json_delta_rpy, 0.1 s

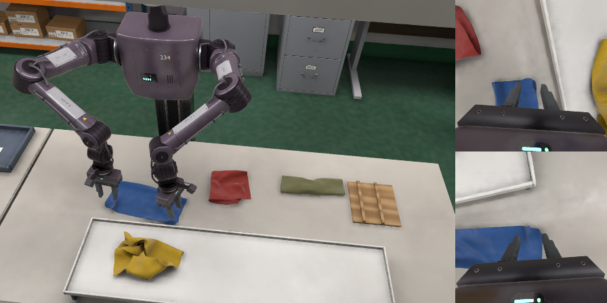R 472 -145 879, 10 -1 -100, -12 -99 0, 46. L 516 112 884, 4 11 -99, 93 -36 0, 40. Base. Camera 1403 340 2130, -69 -4 -72, -9 100 3

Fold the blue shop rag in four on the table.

{"right": {"position": {"x": 1.0, "y": 5.0, "z": -0.4}, "rotation": {"roll": 0.2, "pitch": 0.9, "yaw": 0.0}, "grip": 0.45}, "left": {"position": {"x": -5.0, "y": -3.1, "z": -0.5}, "rotation": {"roll": 0.8, "pitch": -0.6, "yaw": -3.0}, "grip": 0.41}}
